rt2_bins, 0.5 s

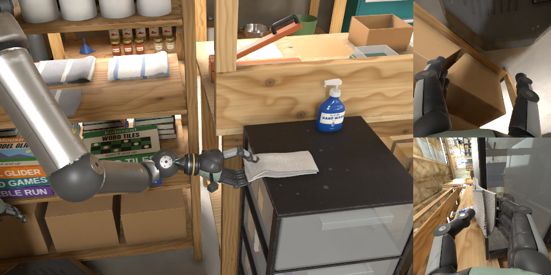R 493 -586 883, 68 -72 -14, -11 9 -99, 24, tips 0 -22 145, 23 20 147, 0 20 147, -23 20 147. L 98 248 437, 9 0 -100, -97 21 -9, 126, tips 0 75 145, 23 -74 147, 0 -74 147, -23 -74 147. Camera -237 -1004 1571, 64 50 -58, 61 -79 -1

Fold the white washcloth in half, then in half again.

0 128 128 128 128 128 128 240 128 133 128 128 122 128 128 122 128 128 122 128 128 128 128 128 128 128 0 128 128 128 128 128 128 128 128 128 128 128 128
